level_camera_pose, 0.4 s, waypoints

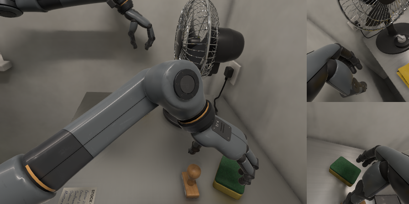R 162 308 259, 10 98 19, 93 -3 -37, 92, tips 17 -8 123, 29 101 125, 6 101 125, -17 101 121. L -38 201 727, 1 100 0, -100 1 -6, 30, tips 17 -24 123, 26 -70 125, 6 -70 124, -15 -70 121. Camera 403, 3 55 84, 100 -6 0
R541577315510598519593497463092t500500500i500500500m500500500r500500500 L491550432501600500400501494030t500500500i500500500m500500500r500500500

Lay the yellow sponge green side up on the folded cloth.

R554579315511598518586500448092i500501500 L490550432501600500400501494030t500501500
